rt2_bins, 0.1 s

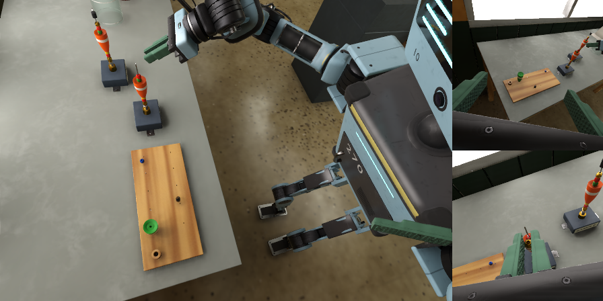R 632 -373 260, 80 -10 -59, -12 -99 0, 11. L 423 177 415, 74 -50 -44, -56 -83 -1, 110. Base. Camera 633 117 680, -25 -42 -87, -96 25 15

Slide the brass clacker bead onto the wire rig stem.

0 133 128 128 128 128 128 255 128 128 128 128 128 128 0 128 128 128
